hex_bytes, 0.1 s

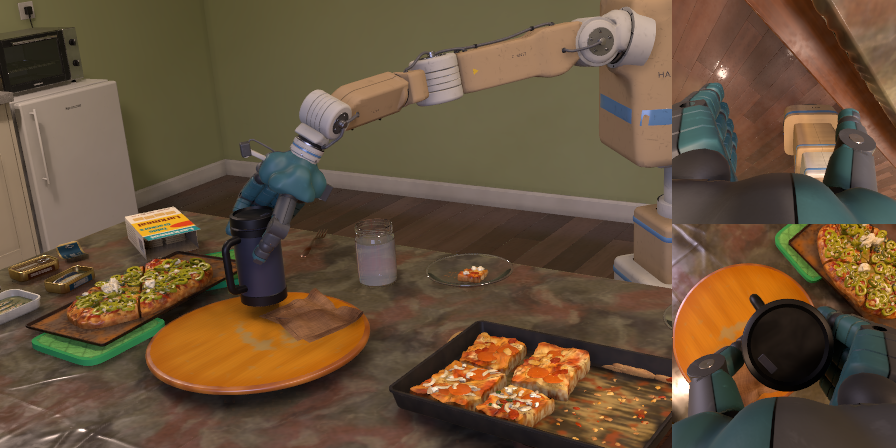R -196 552 1625, -55 83 -13, -22 0 98, 79, tips 0 -51 180, 43 53 183, 14 53 183, -14 53 183, -43 53 183. L 1079 634 1456, 0 100 2, -99 0 -13, 156, tips 0 97 180, 43 -93 183, 14 -93 183, -14 -93 183, -43 -93 183. Camera 728, -3 31 95, 100 9 0

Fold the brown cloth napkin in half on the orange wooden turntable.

8007FF80080080080096E8008008008008008008008008008008008008008008007FE7FC800800800800000800800800800800800800800800800800800800800800
